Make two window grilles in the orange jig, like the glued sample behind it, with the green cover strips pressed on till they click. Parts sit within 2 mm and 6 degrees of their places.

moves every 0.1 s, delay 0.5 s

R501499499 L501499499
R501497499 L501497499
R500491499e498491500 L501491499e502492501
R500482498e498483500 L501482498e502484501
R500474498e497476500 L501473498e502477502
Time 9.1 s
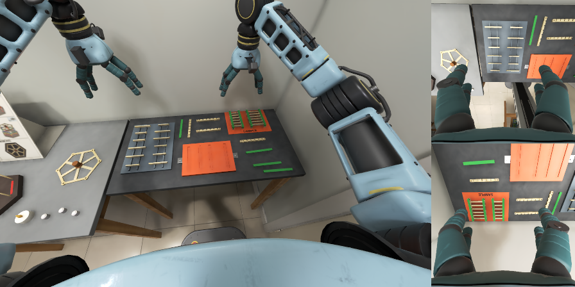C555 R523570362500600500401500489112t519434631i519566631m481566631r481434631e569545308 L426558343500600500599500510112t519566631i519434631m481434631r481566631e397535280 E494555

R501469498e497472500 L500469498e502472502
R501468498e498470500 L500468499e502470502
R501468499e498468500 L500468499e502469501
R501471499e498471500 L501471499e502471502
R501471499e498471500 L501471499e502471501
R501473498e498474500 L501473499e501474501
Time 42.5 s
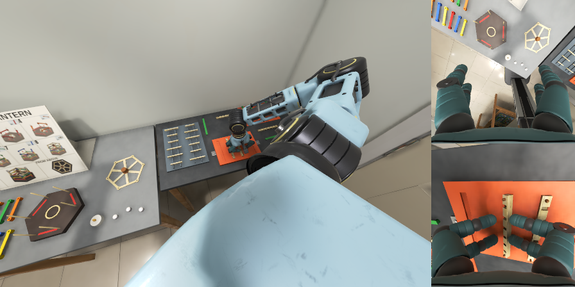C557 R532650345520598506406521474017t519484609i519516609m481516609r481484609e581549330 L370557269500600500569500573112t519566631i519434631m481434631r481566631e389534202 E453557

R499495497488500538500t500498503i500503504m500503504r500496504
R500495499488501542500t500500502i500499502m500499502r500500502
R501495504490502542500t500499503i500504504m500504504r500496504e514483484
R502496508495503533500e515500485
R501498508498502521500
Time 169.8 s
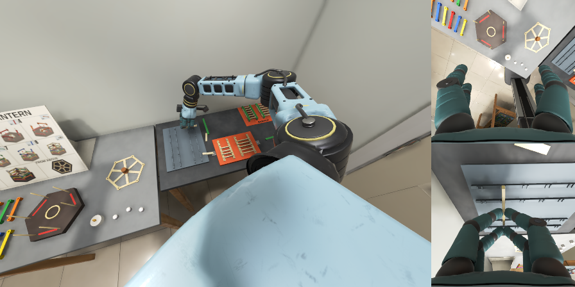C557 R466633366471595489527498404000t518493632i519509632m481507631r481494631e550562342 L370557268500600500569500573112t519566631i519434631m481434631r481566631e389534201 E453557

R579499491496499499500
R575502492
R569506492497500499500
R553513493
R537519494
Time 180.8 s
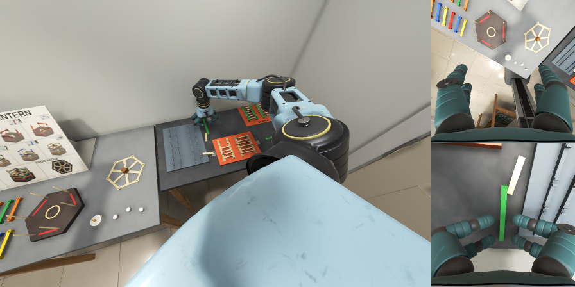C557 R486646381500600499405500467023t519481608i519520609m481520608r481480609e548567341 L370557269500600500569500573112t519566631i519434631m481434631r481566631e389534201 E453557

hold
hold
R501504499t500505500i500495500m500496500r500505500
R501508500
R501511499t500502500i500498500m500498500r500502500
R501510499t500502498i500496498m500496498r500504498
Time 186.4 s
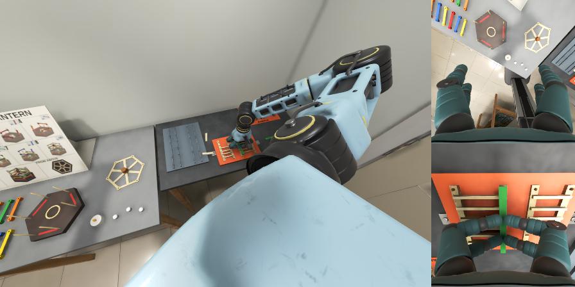C557 R529647346500600500404500472001t519492608i519508608m481508608r481491608e585542327 L370557269500600500569500573112t519566631i519434631m481434631r481566631e389534202 E453557

R500505499
hold
R500500499
hold
hold
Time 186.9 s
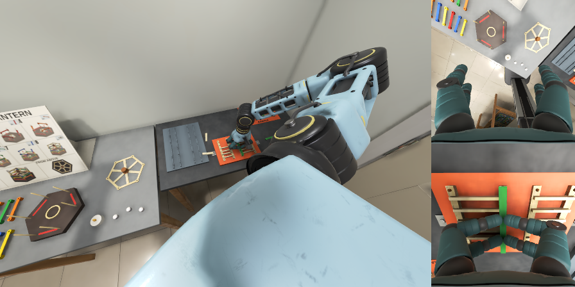C557 R529648347500600500404500472001t519492608i519508608m481508608r481491608e584543327 L370557269500600500569500573112t519566631i519434631m481434631r481566631e389534202 E453557

hold
hold
hold
R501499499t500501500i500498499r500502499
Ri500499500m500499500r500501500
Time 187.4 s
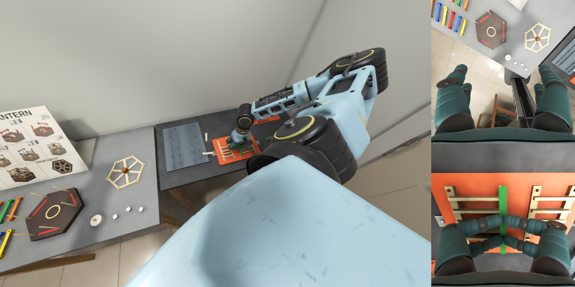C557 R529648346500600500404500472001t519492608i519508608m481508607r481491607e584543327 L370557269500600500569500573112t519566631i519434631m481434631r481566631e389534202 E453557

Rt500499500i500501500m500501500r500499500
R500498499t500496500i500504500m500504500r500496500
R500491499t500494500i500506500m500506500r500494500
R498483500500501500500t500493501i500507501m500507501r500493501
R490472503500503500500
R478467507500505500500r500497501
R462470513500507500500m500502501
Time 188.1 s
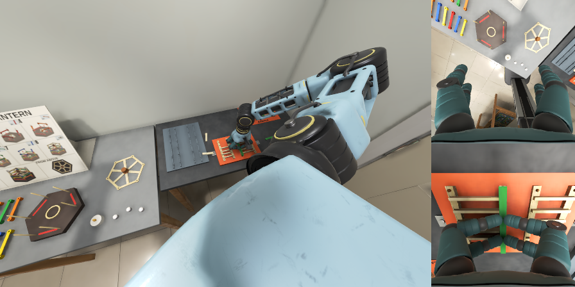C557 R529648346500600500404500472001t519491608i519509608m481508608r481491608e584543327 L370557269500600500569500573112t519566631i519434631m481434631r481566631e389534202 E453557

R447477519500509500500t500499500i500501500
R436486525500510500500
R430493528500511500500
R431497527501511500500
R437500523501510500500
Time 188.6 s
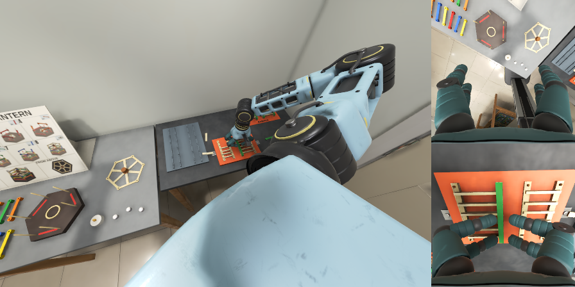C557 R527642347500600500403500474016t519484609i519516609m481516608r481484608e585541326 L370557269500600500569500573112t519566631i519434631m481434631r481566631e389534202 E453557

R449502517501508500500
R461504512
R476504507
hold
R496501501
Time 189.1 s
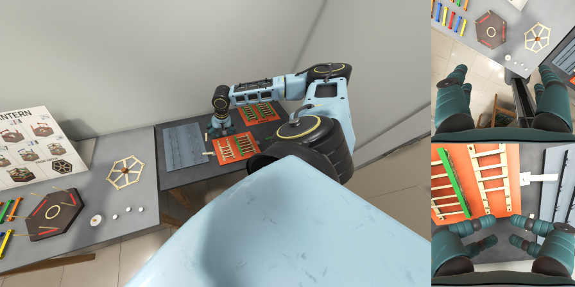C557 R504636357500600499401500487018t519483609i519517609m481517609r481484609e573555335 L370557269500600500569500573112t519566631i519434631m481434631r481566631e389534201 E453557

hold
hold
hold
Rt500503503i500500503m500500503r500500503
R500500499500501500500t500513511i500499514m500499514r500501514
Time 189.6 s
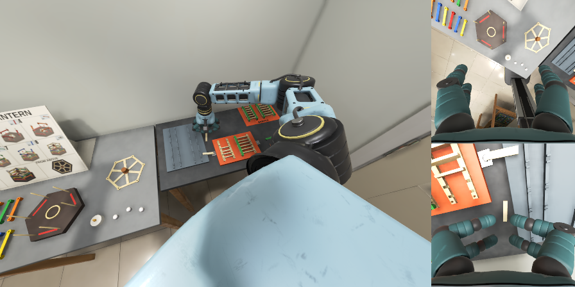C557 R489637362500600499400500494018t519483609i519517609m481517609r481484609e560564338 L370557269500600500569500573112t519566631i519434631m481434631r481566631e389534201 E453557

Rt500527514i500498525m500498525r500502525
Rt500538509i500494526m500494525r500506526
Rt500542496m500494517
R501499499
Ri500490501m500496502r500504502
Rt499517488i500490500
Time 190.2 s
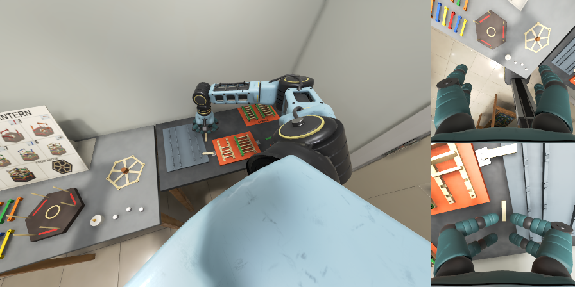C557 R489637362500600500400500495011t519490617i519517617m481517617r481483617e560564339 L370557269500600500569500573112t519566631i519434631m481434631r481566631e389534201 E453557

Rt496505496i500481494m500492494r500507494
Rt489491503i500476482m500499485r500501484
Rt485482504i500480470m500503472r500497471
Rt488486503i500485467m500505474r500495474
Ri500493478m500505482
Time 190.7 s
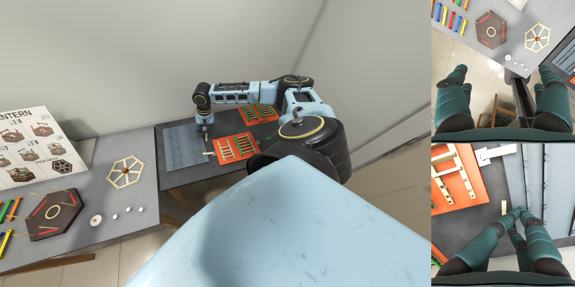C557 R489637362500600500400500495000t519521628i519531641m481511639r481489639e560564339 L370557269500600500569500573112t519566631i519434631m481434631r481566631e389534201 E453557

Rt496494500i500500488r500497492
Ri500501495m500504497r500496497
Rm500502497r500498497
R500504499m500500496r500500497
R501512499m500499497r500501497
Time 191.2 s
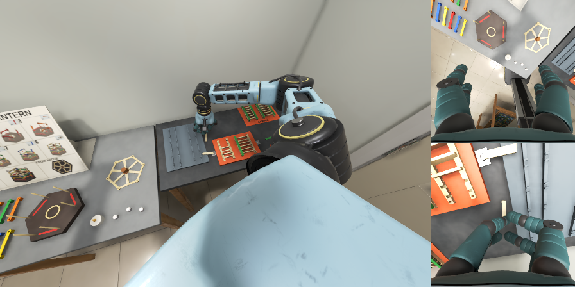C557 R489637362500600500400500495000t504505632i519512614m481510614r481490613e560564339 L370557269500600500569500573112t519566631i519434631m481434631r481566631e389534201 E453557

R501520500
R502523500e494505500
R502519500
R501512500
hold
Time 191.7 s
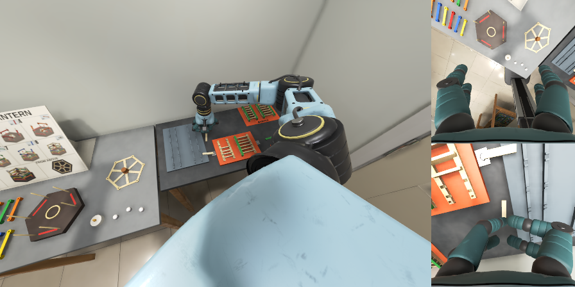C557 R489638362500600500400500495000t501501632i519513606m481513607r481487607e560565339 L370557269500600500569500573112t519566631i519434631m481434631r481566631e389534201 E453557

hold
hold
hold
hold
hold
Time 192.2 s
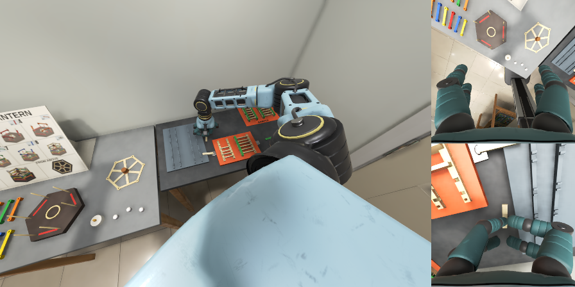C557 R489645363500600500400500495000t501500632i519513606m481513606r481488605e558566338 L370557269500600500569500573112t519566631i519434631m481434631r481566631e389534201 E453557

R499501499
R497502500
R497503500
R498503500
R499503500
R500503499
R500503500
R500499499
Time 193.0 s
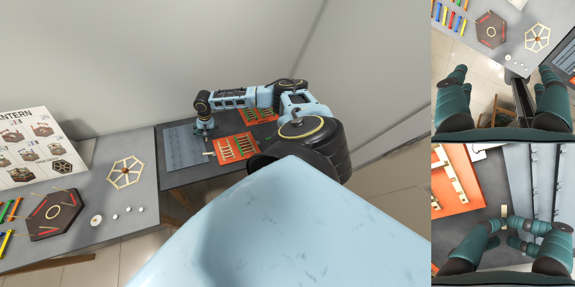C557 R488646363500600500400500495000t501500632i519513606m481513606r481488605e557567338 L370557269500600500569500573112t519566631i519434631m481434631r481566631e389534201 E453557

hold
hold
hold
R501499499
hold
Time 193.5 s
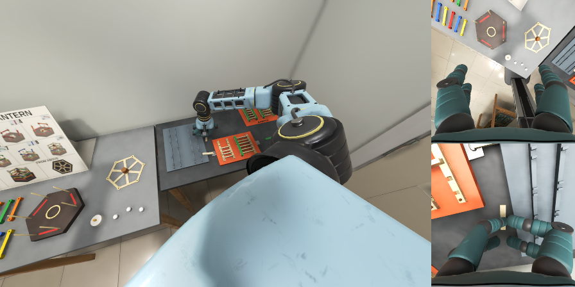C557 R488647363500600500400500495000t501501632i519513606m481513606r481488605e556568339 L370557269500600500569500573112t519566631i519434631m481434631r481566631e389534202 E453557

R502499500
R503500503
R505500506
R507501508
R509501510
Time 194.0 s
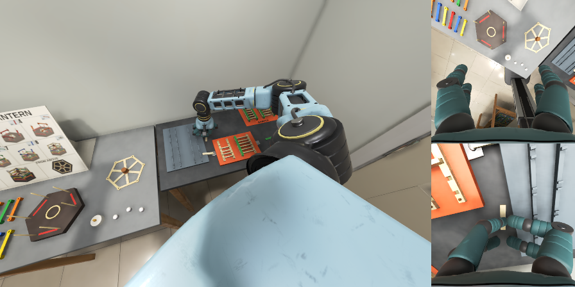C557 R488647363500600500400500495000t501501632i519513606m481513606r481488605e557568338 L370557269500600500569500573112t519566631i519434631m481434631r481566631e389534201 E453557

R510501512
R510500512
R509500511t500498501
R507500508
Rt500497501
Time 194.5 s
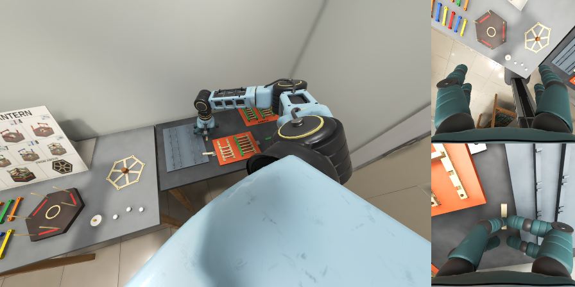C557 R489647365500600500400500495000t501501632i519513606m481513606r481488605e557567338 L370557269500600500569500573112t519566631i519434631m481434631r481566631e389534201 E453557

hold
Rt500497501
hold
hold
R501491499502500500500
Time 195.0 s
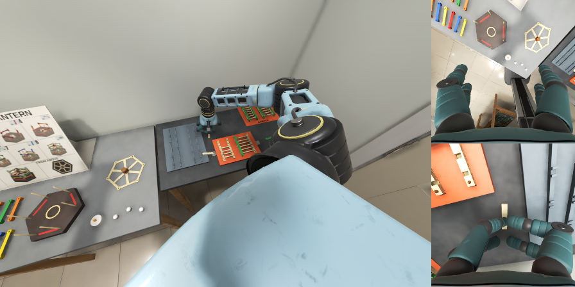C557 R492647369500600500400500495000t501502632i519513606m481513606r481488605e558567338 L370557269500600500569500573112t519566631i519434631m481434631r481566631e389534201 E453557

R501482499503500501500
R500470499507500501500
R499465498510500501500t500501500
R499472498510500501500
R500483498
R500493499
hold
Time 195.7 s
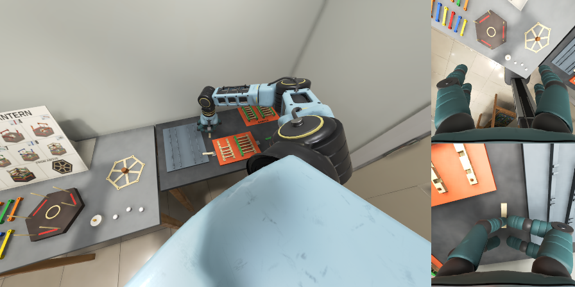C557 R493645370500600501400500495000t501499633i519513606m481513606r481488605e559566338 L370557269500600500569500573112t519566631i519434631m481434631r481566631e389534201 E453557

hold
hold
hold
Rt503491503i500505508m500505508r500494508
Rt506470506i500521522m500521522r500478522
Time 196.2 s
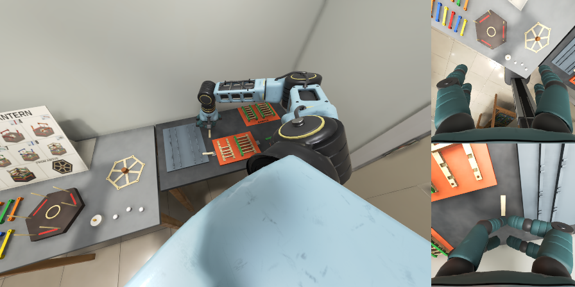C557 R493636370499599511400499495000t501500633i519513606m481513606r481488605e563562338 L370557269500600500569500573112t519566631i519434631m481434631r481566631e389534201 E453557

Rt513449502i500541525m500541525r500459525
Rt513447496i500547517m500547517r500453517
Rt510463493
Rt506480494i500519500m500520500r500481500
Rm500508499
Rr500497500
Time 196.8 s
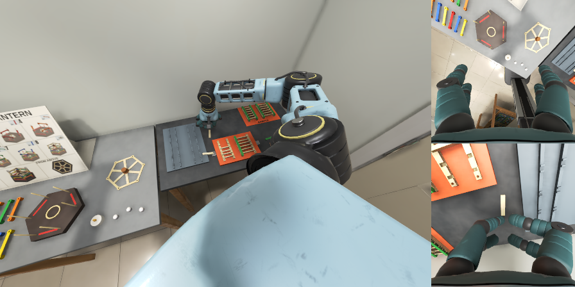C557 R492636370499599511400499495012t504490636i519518614m481518614r481482614e563562338 L370557269500600500569500573112t519566631i519434631m481434631r481566631e389534201 E453557

Rt501505500i500495500m500494500r500507500
Rt500512500i500489500m500488500r500513500
Rt500512500i500489500m500488500
R501500499t500511500i500490500m500489500r500511500
Rt500511499i500490499m500489499r500511499
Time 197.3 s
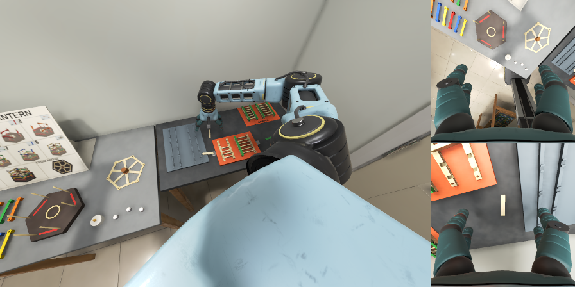C557 R492636370499599511400499495112t518435631i519565631m481565631r481435631e563562338 L370557269500600500569500573112t519566631i519434631m481434631r481566631e389534201 E453557

Rt500511495i500490499m500489497r500512494
R501500499499500500500t500511489i500490494m500489491r500512489
Rt500517482i500488487m500484484r500517482
Rt500514485i500484483m500485484r500514485
R500500499t500511489i500486485m500488487r500511488
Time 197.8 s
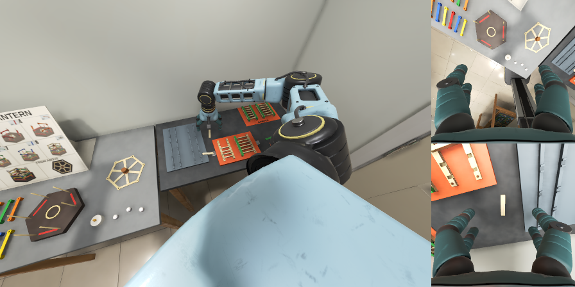C557 R492636370499599511400499495091t519447631i519554632m481554631r481447631e563562338 L370557269500600500569500573112t519566631i519434631m481434631r481566631e389534201 E453557

R501501498t500509494i500489489m500491491r500509493
R501504498499500500500t500508497i500491493m500492495r500508496
R501510497497500500500t500503499i500492496m500492497r500503498
R501522498494500499500t500503500i500493498m500498499r500504499
R501534499492500499500t500502500i500497499m500496499r500503500
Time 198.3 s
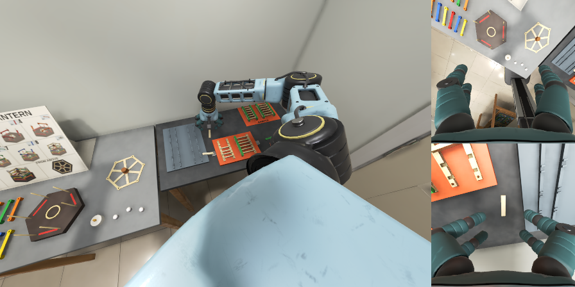C557 R493636370499599510400499495050t519470615i519536621m481533618r481469616e563562338 L370557269500600500569500573112t519566631i519434631m481434631r481566631e389534201 E453557

R501538500493500499500t500502499i500498498m500497498r500503499
R501534500495500500500t500504498i500495497m500494497r500505497
R500522499t500501500i500499500m500499500r500501500
Rt500499501
hold
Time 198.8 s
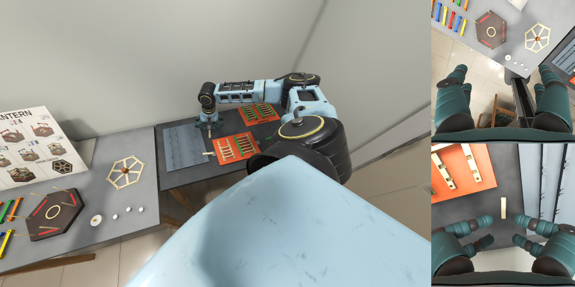C557 R493639369499600508400499495026t519479609i519521610m481521610r481478609e562563338 L370557269500600500569500573112t519566631i519434631m481434631r481566631e389534201 E453557

hold
hold
hold
R500502500t500502499i500498499m500498499r500502499
R500504500t500505497i500493496m500493496r500507496
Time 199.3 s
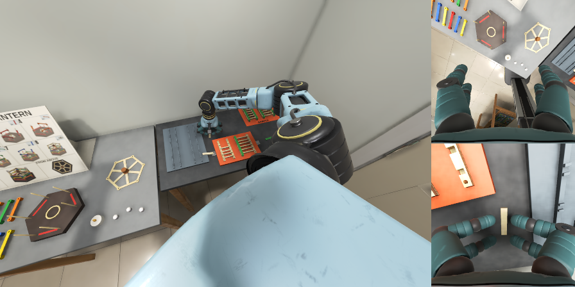C557 R493651369500600500400500495020t519482609i519518608m481518608r481481608e558568338 L370557269500600500569500573112t519566631i519434631m481434631r481566631e389534201 E453557

R500506500t500502499i500497499m500497499r500503499
R500505499t500505497i500492496m500492496r500508496
Rt500501501i500499501m500499501r500501501
Rt500504499i500495498m500495498r500505498
R500500499t500499502i500503503m500503503r500497503
hold
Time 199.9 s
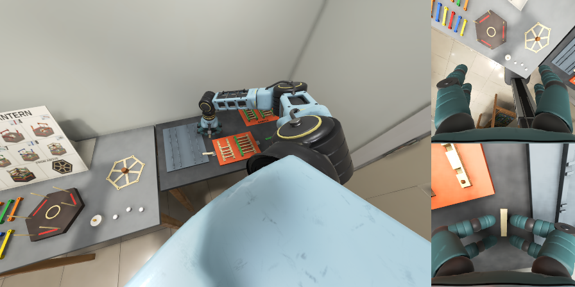C557 R493652369499600501400499495016t519484608i519516607m481516607r481484607e558569338 L370557269500600500569500573112t519566631i519434631m481434631r481566631e389534201 E453557

Ri500504503m500504503
hold
hold
R501500499
hold
R501501498
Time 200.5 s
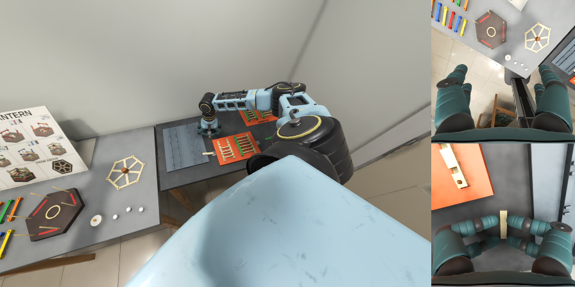C557 R493653369499600501400499495011t519486608i519513608m481513608r481487608e557569338 L370557269500600500569500573112t519566631i519434631m481434631r481566631e389534201 E453557

R500502498
R500502498
R500502499
R500499499
hold
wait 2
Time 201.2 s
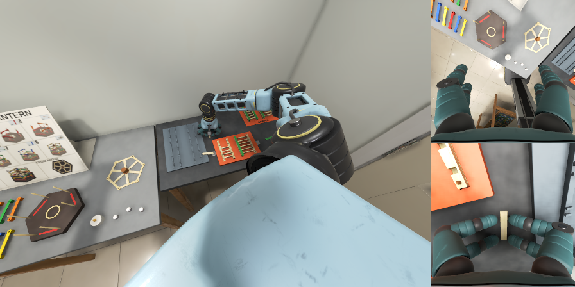C557 R493654369499600501400499495014t519485609i519515609m481515609r481485609e557569337 L370557269500600500569500573112t519566631i519434631m481434631r481566631e389534201 E453557

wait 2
Rt500502500i500498500m500498500r500502500
Rt500505500i500495500m500495500r500505500
hold
Rt500505500i500495500m500495500r500505500
Rt500505500i500495500m500495500r500505500
Rt500505500i500495500m500495500r500505500
Rt500499500i500499500m500499500r500501500
Rt500501499i500498498m500498498r500502498
Rt500501498m500498497
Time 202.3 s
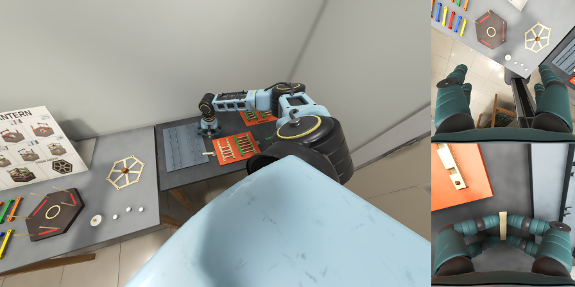C557 R493654369499600501400499495007t519489609i519512609m481512609r481488609e557570337 L370557269500600500569500573112t519566631i519434631m481434631r481566631e389534201 E453557

R501500500
R501498500
R501496500
R501495499
R500488499
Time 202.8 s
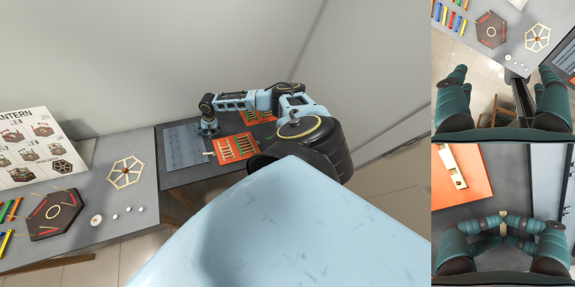C557 R492654369499600501400499495001t519492609i519508609m481508609r481492609e557569338 L370557269500600500569500573112t519566631i519434631m481434631r481566631e389534201 E453557

R498480497
R489473487500495500500
R477470472500487500500
R464475454500480500500
R454483441500474500500
R447491432500472499500
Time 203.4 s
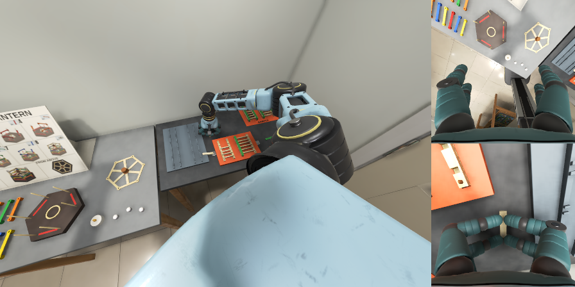C557 R493653369499600501400499495001t519492608i519509609m481509609r481492609e558569338 L370557269500600500569500573112t519566631i519434631m481434631r481566631e389534201 E453557

R444496428500470499500
R443499428500470500500e449520498
R442500429500470500500m500498499e443519495
R443503430499471500500e440518491
R445505432500472500500
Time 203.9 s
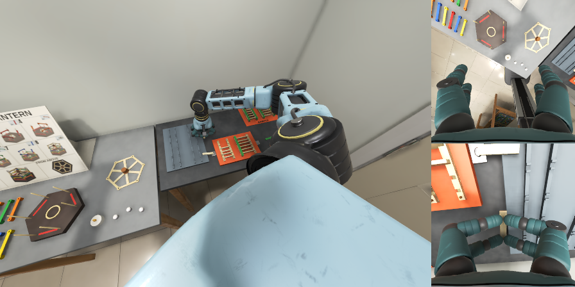C557 R483643358499600501402499478001t519492608i519509609m481509609r481492609e556568338 L370557269500600500569500573112t519566631i519434631m481434631r481566631e389534201 E453557

R455512443500477500500
R467519457500483501500
R481521474
R491517487499495501500
R497510495
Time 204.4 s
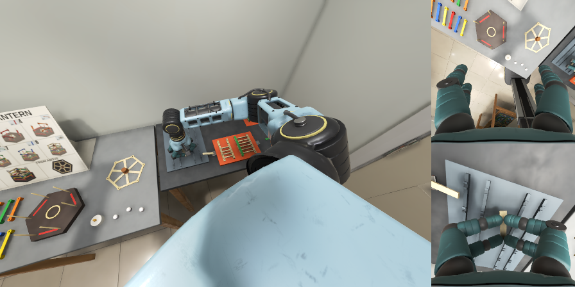C557 R461643331500600501419500442000t519492608i519509609m481509608r481492609e537576338 L370557269500600500569500573112t519566631i519434631m481434631r481566631e389534201 E453557

hold
hold
hold
hold
hold
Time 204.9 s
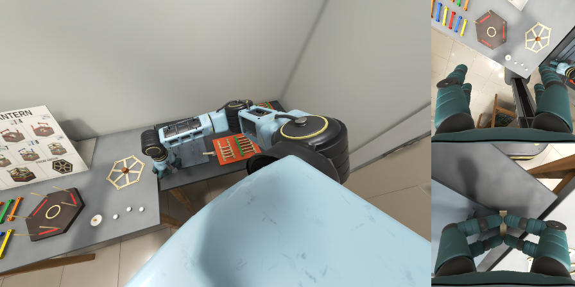C557 R448649315500600500434500425000t519492608i519509609m481509609r481492609e522581332 L370557269500600500569500573112t519566631i519434631m481434631r481566631e390534201 E453557

hold
R502500501
hold
hold
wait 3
R501500498
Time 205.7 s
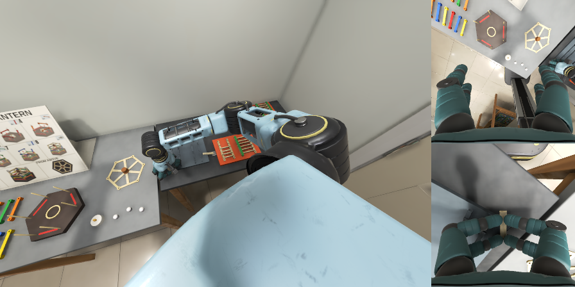C557 R447650315500600500434500425001t519492608i519509609m481509609r481492609e521582332 L370557269500600500569500573112t519566631i519434631m481434631r481566631e389534201 E453557

hold
R500501498
R500501499
R501502500
R501502500
hold
R501499500
hold
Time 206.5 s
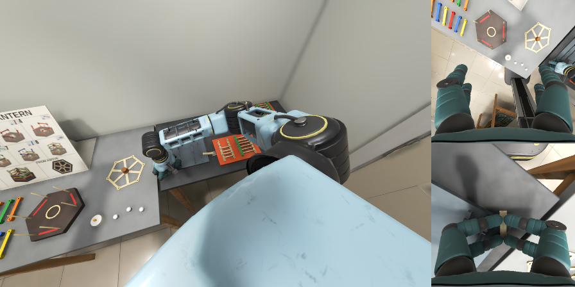C557 R447651315500600500434500425001t519492608i519509609m481509609r481492609e522582332 L370557269500600500569500573112t519566631i519434631m481434631r481566631e389534201 E453557

hold
hold
R501499499
hold
Ri500499499m500499499r500501499
Rt500499500i500500499m500500499r500499500
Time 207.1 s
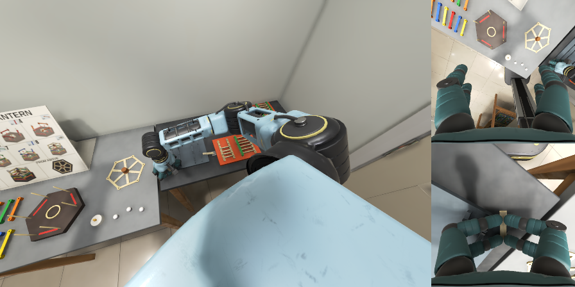C557 R447651315500600500434500425001t519492608i519509609m481509609r481492609e521582332 L370557269500600500569500573112t519566631i519434631m481434631r481566631e389534201 E453557

Rt500498500i500502500m500502500r500498500
Rt500495500i500505500m500505500r500495500
Rt500492500i500508500m500508500r500492500
Ri500507500m500507500
Rt500496501i500504501
Rm500502501
hold
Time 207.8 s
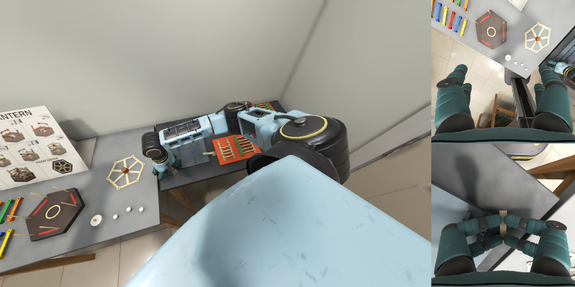C557 R447651315500600500434500425002t519491608i519509608m481509608r481491609e521582332 L370557269500600500569500573112t519566631i519434631m481434631r481566631e389534201 E453557

hold
R502494500
R503485501
R513475506501493501500
R528470513502483503500
R547474522503472504500
R562482528503464505500
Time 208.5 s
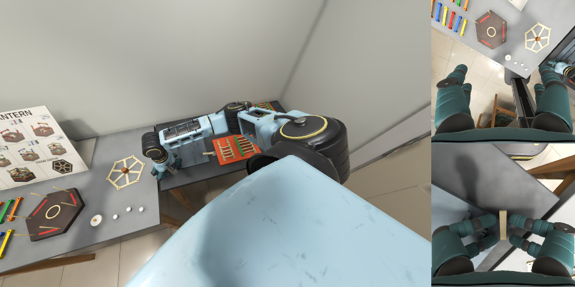C557 R447651315500600500434500425017t519483609i519517609m481517609r481483609e521582332 L370557269500600500569500573112t519566631i519434631m481434631r481566631e389534201 E453557

R572491532503460505500
R576497534502458505500
R575502533501458505500
R570506532501460505500
R557512526500467504500
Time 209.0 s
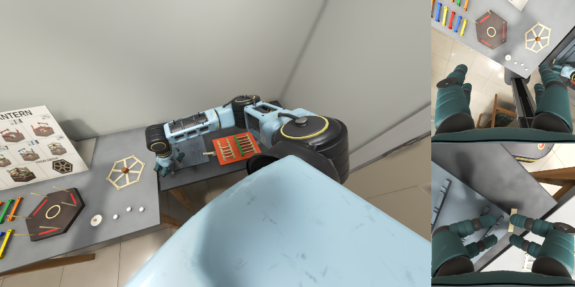C557 R454643318497600502445500417017t519483609i519517609m481517609r481483609e530578336 L370557269500600500569500573112t519566631i519434631m481434631r481566631e390534201 E453557

R539519519500477503500
R523520511500487501500
hold
hold
hold
